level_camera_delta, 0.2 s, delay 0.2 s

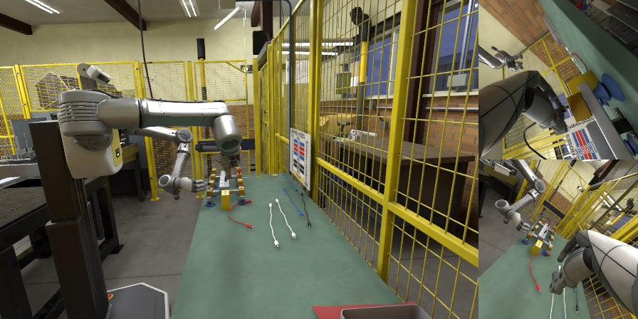R -47 241 840, 1 96 30, 5 -30 95, 12, tips 16 31 122, 18 71 124, 7 47 80, -11 43 72. L -170 405 1199, 93 5 36, -36 11 93, 4, tips 17 -31 122, 20 -54 123, 7 -48 68, -11 -47 60. Base. Camera 1369, -1 22 98, 100 4 0

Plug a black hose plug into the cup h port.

R500500500500500500499t500500500i500500500m500500500r500501499 L500509500500500500496t502479492i504518488m500500500r500501500 B500500500
